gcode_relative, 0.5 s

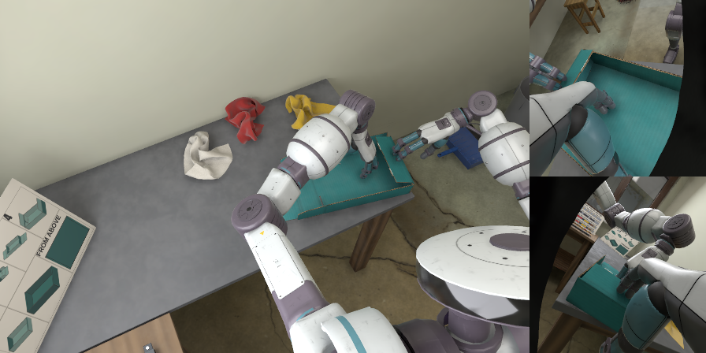R 681 -305 811, 2 41 -91, 1 91 41, 94, tips 21 1 153, 30 115 154, 6 116 155. L 734 -89 794, 25 37 -89, 54 71 45, 119, tips 22 21 148, 30 -137 150, 5 -137 150. Base. Camera 47 354 2007, 51 -12 -85, -29 -96 -4

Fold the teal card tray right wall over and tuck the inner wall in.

T1 G91 G1 X0.0 Y0.0 Z0.0 A0.0 B0.0 C0.0 S93.2
T1 M100 (middle) 0.3 -2.2 -0.3
T2 G91 G1 X14.2 Y-14.9 Z0.0 A-0.9 B0.1 C-18.3 S119.0
T2 M100 (middle) 0.0 -1.1 -0.2
